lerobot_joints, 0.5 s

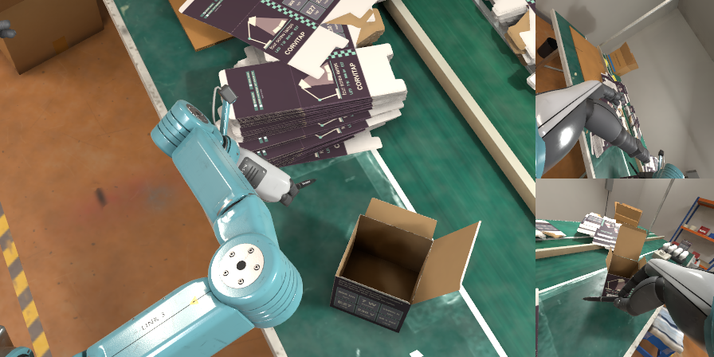R joints 127 45 -122 102 -106 108 -15, 530 -388 201, 36 -19 -92, -34 -94 6, 0, tips 16 38 124, 16 57 125, 7 45 63. L joints 43 19 -9 130 48 -66 111, 516 83 371, 22 -96 17, -95 -16 27, 96, tips 15 12 123, 21 -106 124, 4 -106 125. Torso joints 279. Camera -46 -572 1289, 47 17 -87, 34 -94 0
{"right_j1.pos": 127.1, "right_j2.pos": 45.0, "right_j3.pos": -121.7, "right_j4.pos": 101.7, "right_j5.pos": -106.1, "right_j6.pos": 107.8, "right_j7.pos": -15.3, "right_grip.pos": 0, "right_thumb_x.pos": 16.1, "right_thumb_y.pos": 37.7, "right_thumb_z.pos": 123.9, "right_index_x.pos": 16.4, "right_index_y.pos": 56.6, "right_index_z.pos": 125.1, "right_middle_x.pos": 6.6, "right_middle_y.pos": 45.2, "right_middle_z.pos": 63.1, "left_j1.pos": 43.5, "left_j2.pos": 18.7, "left_j3.pos": -8.8, "left_j4.pos": 129.6, "left_j5.pos": 47.8, "left_j6.pos": -65.6, "left_j7.pos": 111.0, "left_grip.pos": 100, "left_thumb_x.pos": 15.1, "left_thumb_y.pos": 11.9, "left_thumb_z.pos": 123.1, "left_index_x.pos": 21.2, "left_index_y.pos": -105.6, "left_index_z.pos": 124.3, "left_middle_x.pos": 4.1, "left_middle_y.pos": -106.1, "left_middle_z.pos": 125.3, "t1.pos": 279.4}

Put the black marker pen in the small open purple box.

{"right_j1.pos": 141.9, "right_j2.pos": 63.2, "right_j3.pos": -121.0, "right_j4.pos": 96.7, "right_j5.pos": -105.8, "right_j6.pos": 111.4, "right_j7.pos": -58.7, "right_grip.pos": 0, "right_thumb_x.pos": 17.7, "right_thumb_y.pos": 47.6, "right_thumb_z.pos": 120.6, "right_index_x.pos": 17.9, "right_index_y.pos": 46.6, "right_index_z.pos": 121.6, "right_middle_x.pos": 6.5, "right_middle_y.pos": 45.3, "right_middle_z.pos": 63.5, "left_j1.pos": 43.5, "left_j2.pos": 18.6, "left_j3.pos": -8.9, "left_j4.pos": 129.6, "left_j5.pos": 47.7, "left_j6.pos": -65.7, "left_j7.pos": 111.0, "left_grip.pos": 100, "left_thumb_x.pos": 15.1, "left_thumb_y.pos": 11.9, "left_thumb_z.pos": 123.1, "left_index_x.pos": 21.2, "left_index_y.pos": -105.6, "left_index_z.pos": 124.3, "left_middle_x.pos": 4.1, "left_middle_y.pos": -106.1, "left_middle_z.pos": 125.3, "t1.pos": 279.3}
